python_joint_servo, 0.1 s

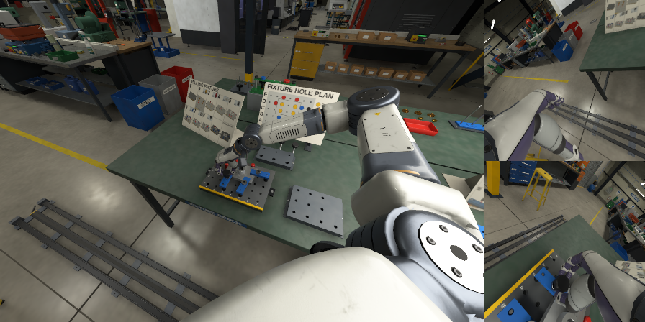R joints 94 53 -119 103 89 -28 -3, 543 -185 959, 0 0 -100, 62 78 -1, 27, tips 14 25 124, 24 67 125, 6 67 125, -10 42 56, -22 42 51. L joints -8 74 46 119 80 -94 18, 412 464 1216, 0 0 -100, -100 0 0, 96, tips 15 12 123, 21 -106 124, 4 -106 125, -13 -107 122, -28 -104 102. Torso joints 786. Base. Head -28 47. Camera 120 -38 1497, 61 -32 -73, -47 -88 0
right.servo_j([1.645, 0.918, -2.073, 1.793, 1.548, -0.489, -0.049])
right.gripper.move(0.027)
right.move_thumb(0.014, 0.025, 0.124)
right.move_index(0.024, 0.067, 0.125)
right.move_middle(0.006, 0.067, 0.125)
right.move_ring(-0.010, 0.042, 0.056)
right.move_little(-0.022, 0.042, 0.051)
left.servo_j([-0.148, 1.299, 0.796, 2.078, 1.397, -1.648, 0.306])
left.gripper.move(0.096)
left.move_thumb(0.015, 0.012, 0.123)
left.move_index(0.021, -0.106, 0.124)
left.move_middle(0.004, -0.106, 0.125)
left.move_ring(-0.013, -0.107, 0.122)
left.move_little(-0.028, -0.104, 0.102)
torso.move(0.786)
base.move(0.000, 0.000, 0.000)
head.move(-0.485, 0.813)

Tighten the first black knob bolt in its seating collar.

right.servo_j([1.638, 0.921, -2.076, 1.882, 1.082, -0.549, 0.604])
right.gripper.move(0.012)
right.move_thumb(0.018, 0.050, 0.116)
right.move_index(0.022, 0.057, 0.122)
right.move_middle(0.005, 0.056, 0.121)
right.move_ring(-0.011, 0.042, 0.056)
right.move_little(-0.021, 0.041, 0.051)
left.servo_j([-0.151, 1.292, 0.796, 2.081, 1.392, -1.647, 0.303])
torso.move(0.788)
